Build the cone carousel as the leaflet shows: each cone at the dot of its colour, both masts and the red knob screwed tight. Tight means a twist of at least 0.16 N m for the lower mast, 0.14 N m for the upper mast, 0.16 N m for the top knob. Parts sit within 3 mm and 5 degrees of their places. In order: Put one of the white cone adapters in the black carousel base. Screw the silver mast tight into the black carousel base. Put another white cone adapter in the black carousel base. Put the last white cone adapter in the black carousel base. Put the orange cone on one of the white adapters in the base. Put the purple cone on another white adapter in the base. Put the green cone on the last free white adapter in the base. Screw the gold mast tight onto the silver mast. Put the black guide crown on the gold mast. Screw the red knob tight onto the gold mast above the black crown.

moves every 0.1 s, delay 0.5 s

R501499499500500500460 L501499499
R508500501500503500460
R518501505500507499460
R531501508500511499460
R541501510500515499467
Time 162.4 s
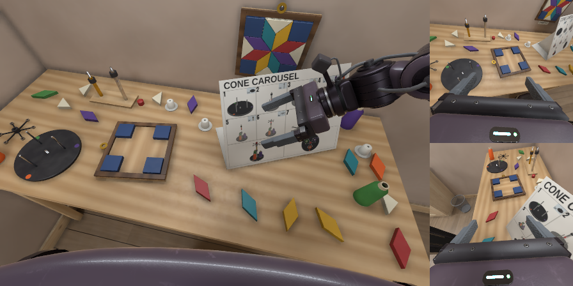C555 R526595329422562508514504599110e622567263 L374591303540563566590486458110e388546191

R547502510500517499500
R547502510500518498500
R547503511500518498500
R548504511500518498500
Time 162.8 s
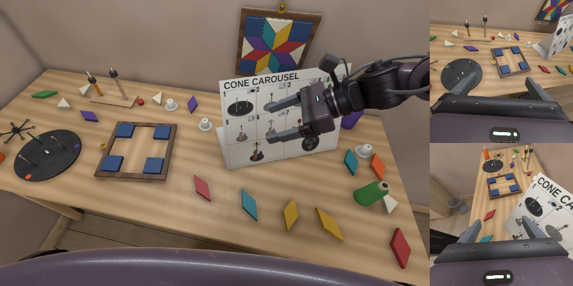C555 R531595331423563513521504598084e624566261 L374591303540564566590486458110e388546191

R549505510500518498500
R548506509500517498500
R547508509499517499500
R547509509499518499500
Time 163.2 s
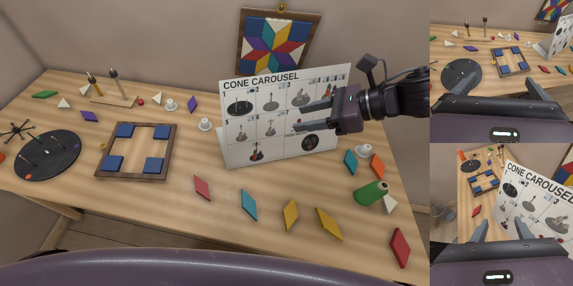C555 R550596337431565532545504589058e628560247 L374590303540564566590486458110e388546191

R547511509499518498500
R546513508499518498500
R546515506499518499500
R546517506499518499500
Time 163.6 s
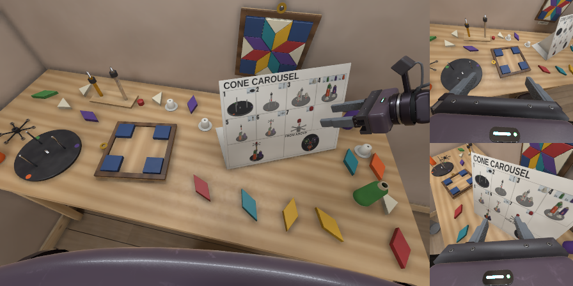C555 R571599342443566549567503574058e629553235 L374590303540564566590486458110e388546191

R544519506499518498500
R543521505499518498500
R542524505499518499500
R539528504499518499500
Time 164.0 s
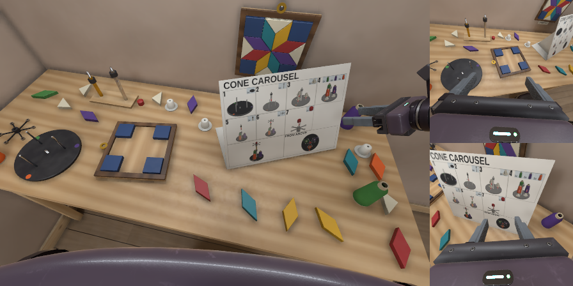C555 R592605346460569561585503553058e629548230 L374590303540564566590486458110e388546191

R535532503499518499500
R533535502499518499500
R528537501498517499500
R523538500498516500500
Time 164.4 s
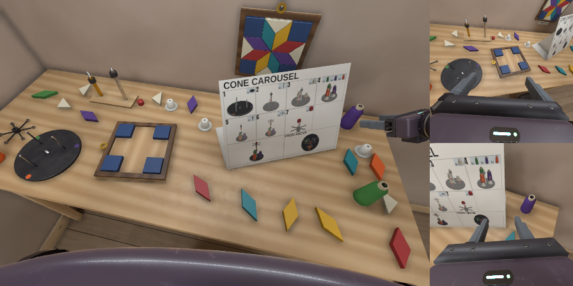C555 R611614349479570568596502528058e629547228 L374590303540564566590486458110e388546191

R516533499499514500500
R509526498499511499500
R504516498500507499500
R501506498
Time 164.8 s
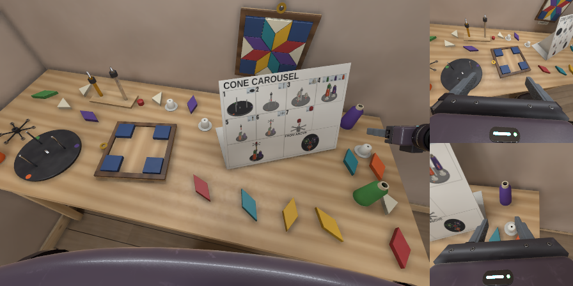C555 R625626351496572570600501504058e629551232 L374590303540564566590486458110e388546191

R500501498500501500500
R499499499
hold
hold
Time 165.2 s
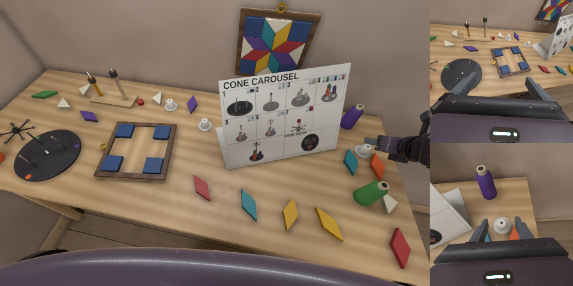C555 R633642351512574567598500482058e629558236 L374590303540564566590486458110e388546191

hold
hold
hold
hold
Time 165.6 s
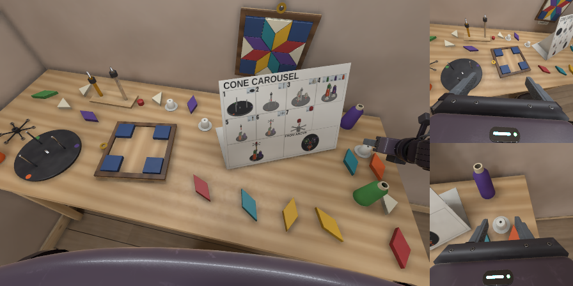C555 R634643351513573567598500481058e629558237 L374590303540564566590486458110e388546191

R498510502
R497521506
R499526507
R501524507
R501519504e497511511
R501513502e498506508
R501506501
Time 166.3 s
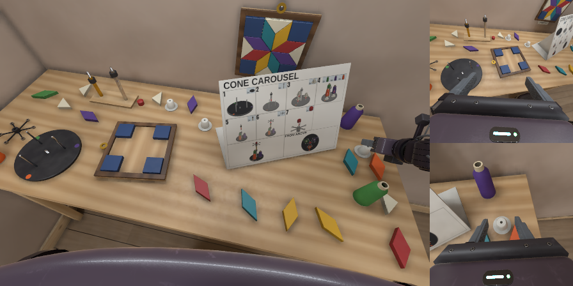C555 R633646352513573567598500481058e629560238 L374590303540564566590486458110e388546191

hold
hold
R500500498500500500460
R500500498500500500460
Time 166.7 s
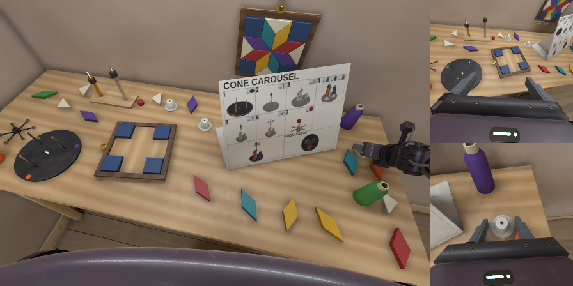C555 R633656355513574567598500481058e627567242 L374591303540564566590486458110e388546191

R500500498500501500460
hold
R499499499500500500460
R500498500500500500467
R500497500
R500491500
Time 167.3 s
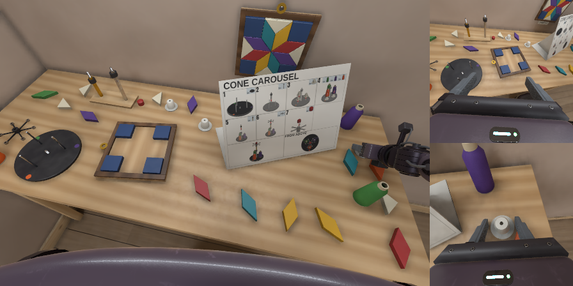C555 R633657355513573567598500481058e627567243 L374591303540564566590486458110e388546191

R500484500
R500477500
R500476499
R500483499
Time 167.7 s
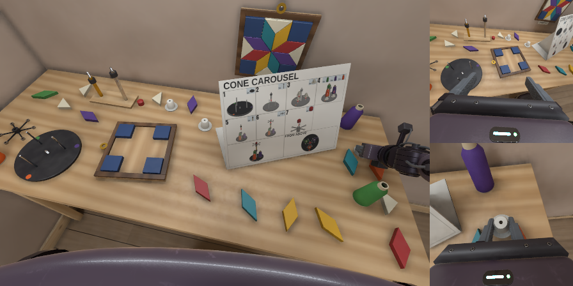C555 R633657355513573567598500480032e627567243 L374591303540564566590486458110e388546191

R500494499
hold
hold
hold
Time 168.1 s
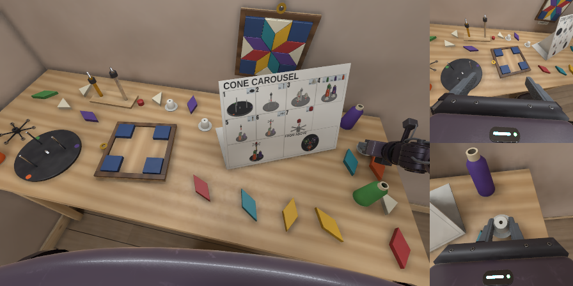C555 R633651355513573567598500480032e628565242 L374591303540564566590486458110e388546191

hold
L499494507494494496460
L499489517488487491460
L499491530482481487460
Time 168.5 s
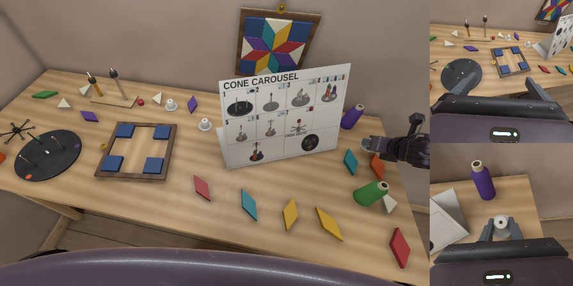C555 R633647355513573567598500480032e628563241 L374591303540564566590486458110e388546191

L498495539478476484500
L496503542477473484500
L496513540478471486460e476502553
L497521536479470487473e481507552
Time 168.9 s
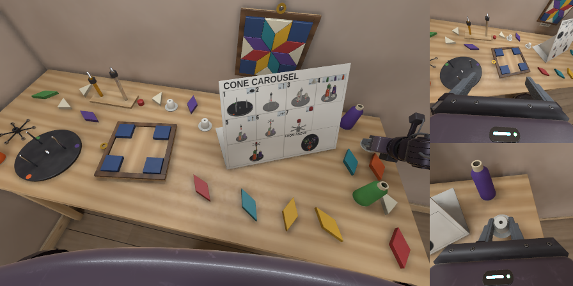C555 R633647355513573567598500480032e628563241 L374589306539566565592480465110e386546193

L498527533480469488500
L498530528481470489500
L499531522482471491500
L499528516486475493500
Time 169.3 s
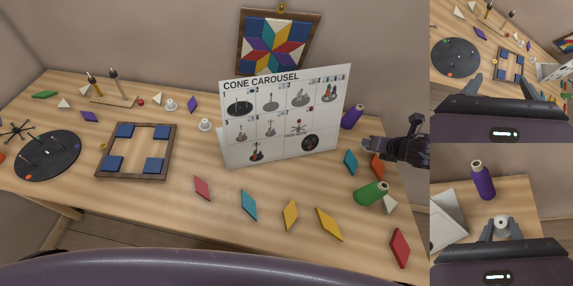C555 R633647355513573566598500480032e628563240 L373589322534577555588454510076e375544210

L499522510490482496500
L499512503495490498500
hold
L500499498
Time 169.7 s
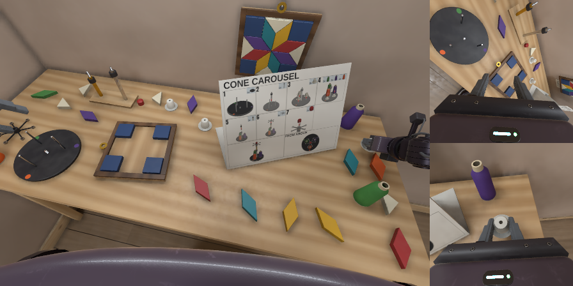C555 R633647355513573567598500480032e628562240 L372601337526586543562451561056e368546231

hold
hold
hold
R500498499 L501498499
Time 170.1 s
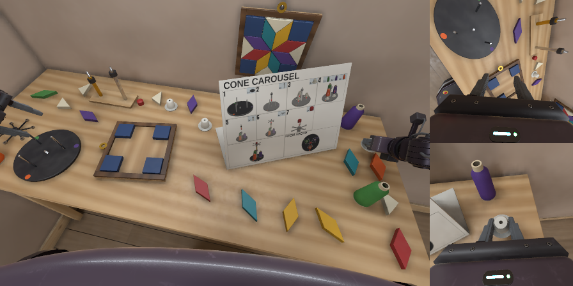C555 R633647355513573567598500480032e629562240 L371609341523590537543456579056e367548241

R500494499e500495502 L501494499e500496503
R500488499e500489502 L500489499e500490503
R500483499e500485502 L500484499e500484503
R500480499e500483501 L500479498e500483503
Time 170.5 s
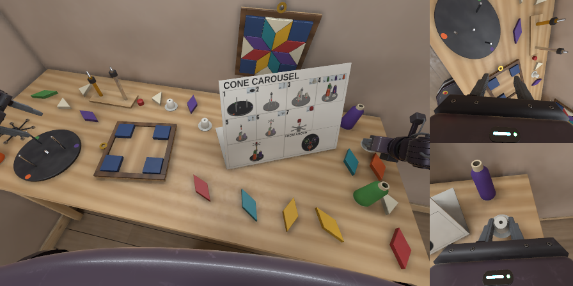C555 R633647355513573567598500480032e628562240 L371609341522590538544456579056e367548241

R500477499e500481500 L500476498e500482503
R500475499e500480500 L500475499e500481503
R500477499e500480501 L500478499e500480503
R500479499e500481501 L501480499e500480503
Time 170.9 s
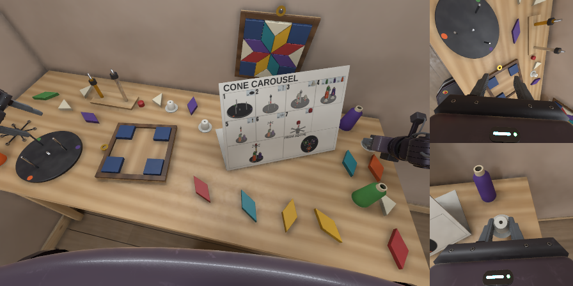C555 R633646355513573567598500480032e628563240 L371609341522590538544456579056e367549241

R500480499e500481501 L501479499e500480503
R500481499e500482502 L500480499e500480503
R500480499e500482501 L500480499e500481503
R500480499e500483501 L500480498e500482503
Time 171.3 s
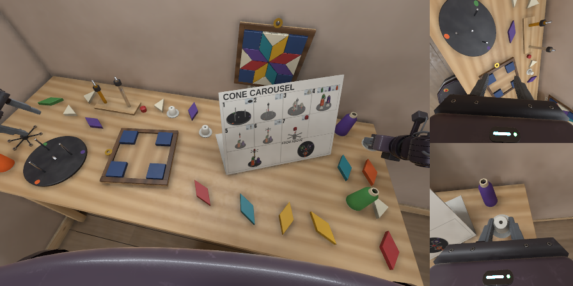C555 R633645355513573567598500480032e629563240 L371607341522590538544456579056e367550241

R500480499e500482501 L500481499e500482502
R500482499e500483502 L500482499e500482503
R500482499e500484502 L500482499e500482503
R500482499e500484501 L500482499e500483503
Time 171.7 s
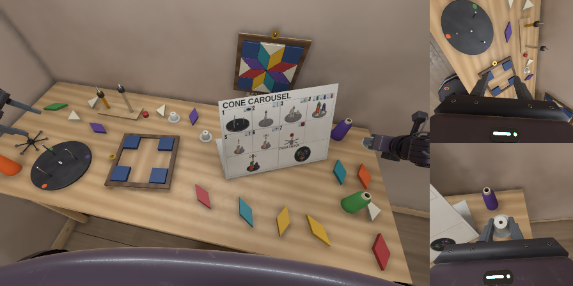C555 R633645355513573567598500480032e629562239 L371607341522590537544456579056e367550241

R500482499e500485501 L500483498e500484502
R500483499e500485501 L501483498e500485503
R500483499e500484502 L501482498e500484503
R500482499e500484502 L500482499e500482503
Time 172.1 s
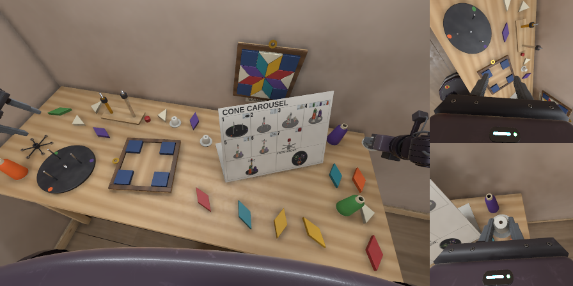C555 R633645355513573567598500480032e629562239 L371607341523590537544456579056e367549241

R500483499e500485501 L500483499e500483503
R500484499e500486501 L500484499e500485503
R500483499e500486501 L500483499e500486503
R500484499e500486501 L500484499e500486503
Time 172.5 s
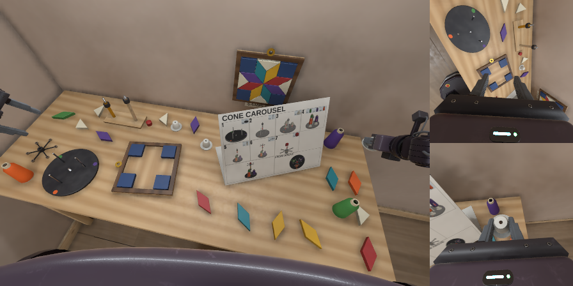C555 R633645355513573567598500480032e629562239 L371607341523590537544456579056e367549241

R501487499e499487502 L500487499e500486503
R500491499e499489503 L500492498e500486502
L501496499
hold
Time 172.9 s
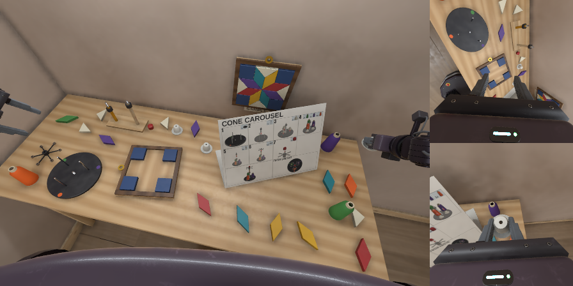C555 R633645355513573567598500480032e629562239 L371607341522590537544456579056e367549241

R501500498
hold
hold
B501501498
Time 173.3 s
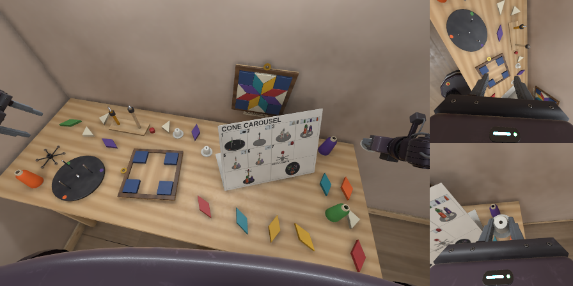C555 R633647355513573567598500480032e628563240 L371609341523590538544456579056e367550241

B504507489
B510517473
B517527457
B523534445
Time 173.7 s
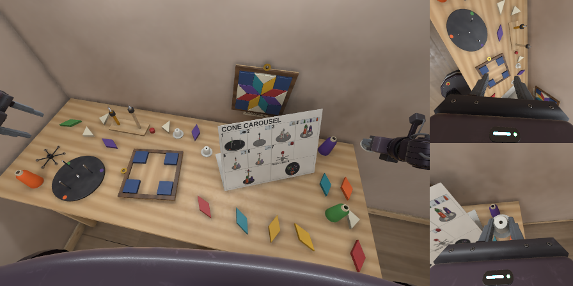C555 R633647355513573567598500480032e628562240 L371609341522590538544456579056e367549241

B526539437
B527542433
B527541435
B525536441
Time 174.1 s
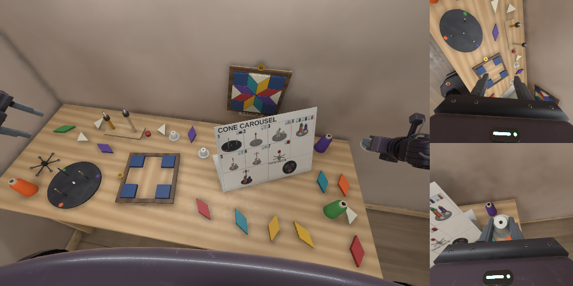C555 R633648356513573567598501480032e628563243 L371608341522590538544456578056e366549239

B520529451
B514521464
B507512481
hold
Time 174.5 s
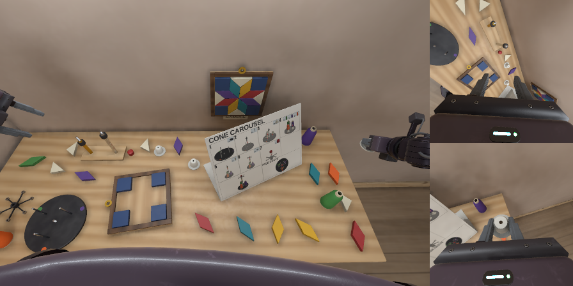C555 R634647355514574566598500480032e631563242 L372610341523590537544456579056e370549236

hold
hold
hold
L499501502
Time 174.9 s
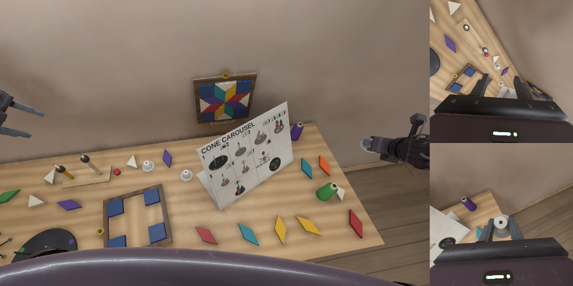C555 R634647354514574566598500480032e630562239 L372610340523590537544456579056e369549238

hold
hold
hold
hold
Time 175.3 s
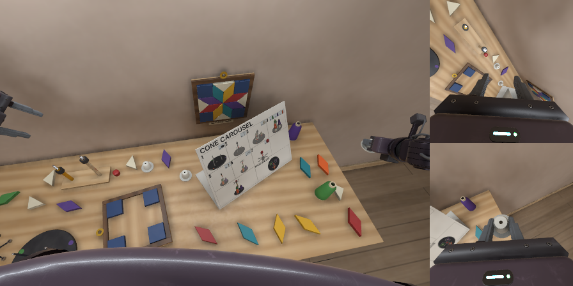C555 R633647355513573567598500480032e628562240 L371609340522590538544456578056e367549241

hold
L500510503496492498500
L499523508491482497500
L498534511486473496500
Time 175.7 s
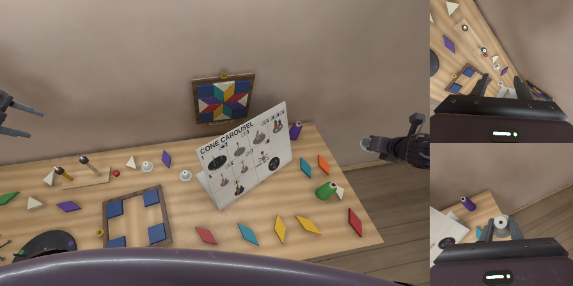C555 R633647355513573567598500480032e629562239 L371609341523590537544456579056e367549241

L498541510484467495500
L499545508484463496500
L500545507485462498500
L499545505486462499500
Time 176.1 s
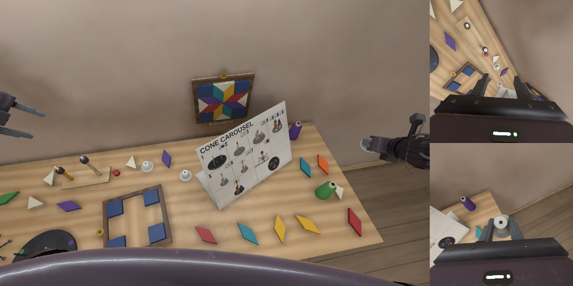C555 R633647355513573567598500480032e628562240 L371612342521591535536459584056e367549243

L498545502487462500500
R500499499 L498544501488463502500
L498541501490465503500
L498534500492471504500
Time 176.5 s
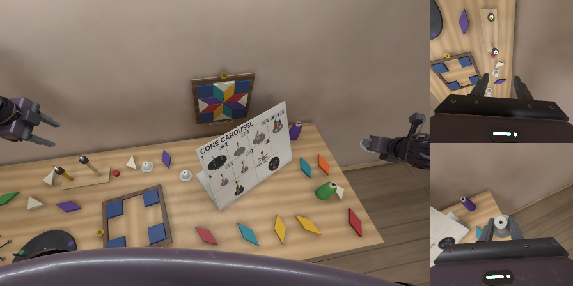C555 R633647355513573567598500480032e629562239 L370631346513597522486480597056e368554256

L499526498494479503500
L500513498497489502500
L500503498500496501500
hold
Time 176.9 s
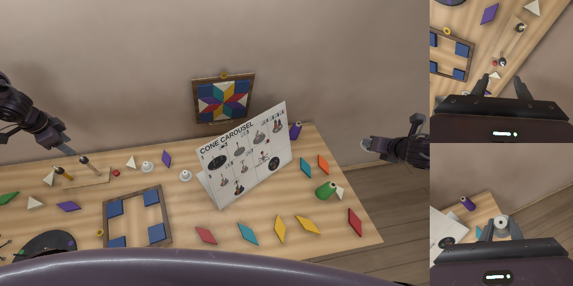C555 R633647355513573567598500480032e628562240 L369651348504600507435498576056e373562271

hold
hold
hold
L498513500500501500500
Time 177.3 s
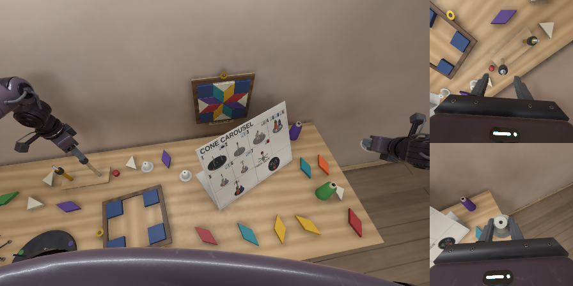C555 R633647354513573567598500480032e628562239 L369661348500600500417500556056e378567278

L495526501
L496531500e512511515
L498528500500500500500
L499522500
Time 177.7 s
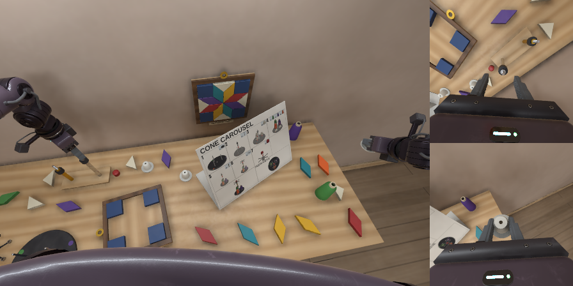C555 R633647355513573567598500480032e628562240 L369660348500600500417500556056e378567278

L500516498
L501508498
hold
hold
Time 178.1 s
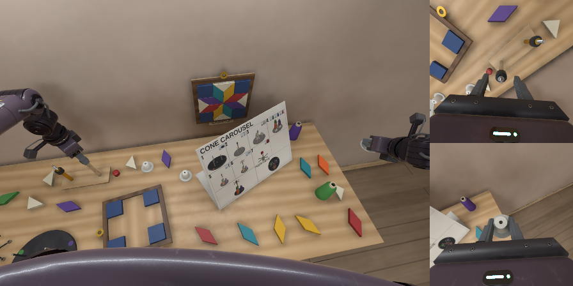C555 R633647355513573567598500480032e628562239 L368670348500600500418500557056e381571282

L500499499500500500460
L500499499500500500460
L500499499500500500460
hold
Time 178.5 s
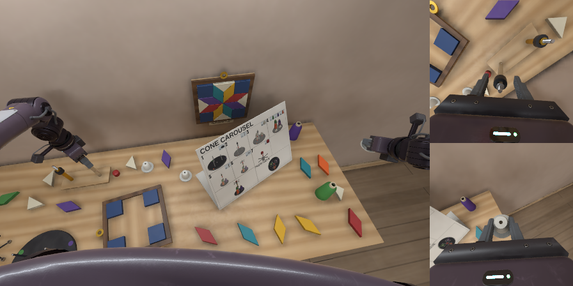C555 R633647354513573567598500480032e628562239 L367678348500600500418500557056e384574284

L501499498500500500460
L501499498500500500464
hold
hold
L500498499
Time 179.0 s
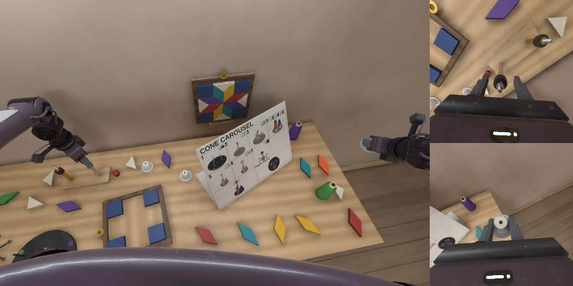C555 R633647355513573567598500480032e628562239 L367678349500600500418500557050e384574285

L500492499
L500484498
L500478498
L500477498
L500484499
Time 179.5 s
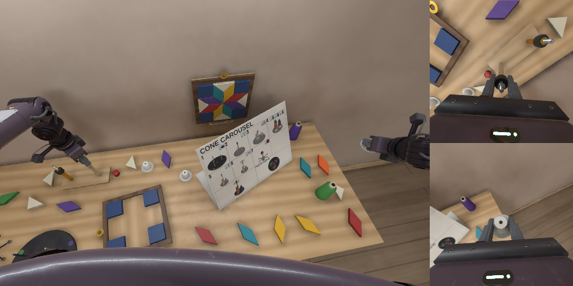C555 R633647355513573567598500480032e628562239 L367678349500600500418500557025e384574285

hold
L500499499
hold
hold
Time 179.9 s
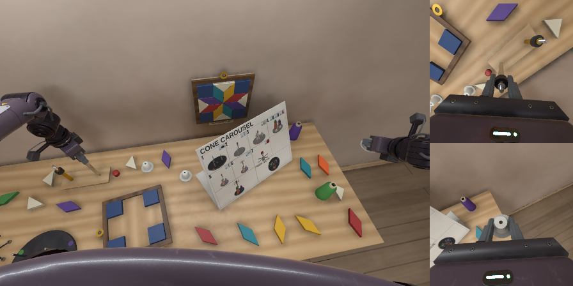C555 R633647354513573567598500480032e628562239 L367672348500600500418500557025e382572282

hold
L500498497
L501498497
hold
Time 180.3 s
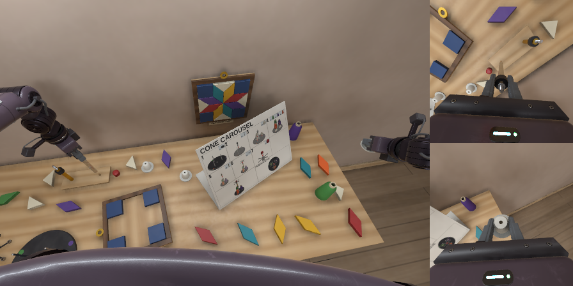C555 R633647355513573567598500480032e628562239 L367668349500600500418500557025e381570282

L500499498
hold
hold
L497498488501493499500
